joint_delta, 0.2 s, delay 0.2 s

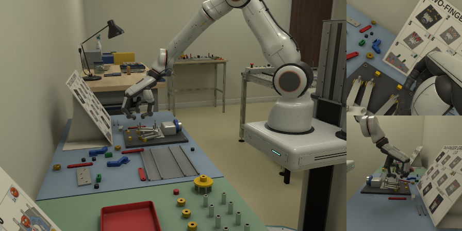R joints 50 28 104 45 43 -99, 548 -369 892, 3 9 -100, 100 -5 2, 6, tips 24 47 155, 25 87 157, 9 62 103, -14 58 88, -30 55 82. Torso joints 505. Base. Camera 765 870 1264, -28 -92 -28, -96 29 -2

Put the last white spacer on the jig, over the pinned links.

R491562438628341617499t500500500i500499499m500500502r500500504l500500502 B500500500
